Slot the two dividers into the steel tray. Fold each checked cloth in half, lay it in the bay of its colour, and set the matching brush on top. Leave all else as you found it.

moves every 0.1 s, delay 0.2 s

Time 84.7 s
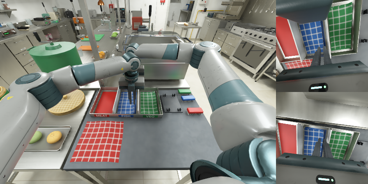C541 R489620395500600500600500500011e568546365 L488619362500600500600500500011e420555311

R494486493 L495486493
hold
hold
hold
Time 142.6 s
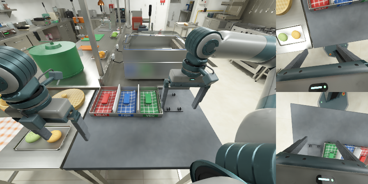C541 R541591330500600500400500500128e625537335 L436592294500600501600500500128e356529265

done
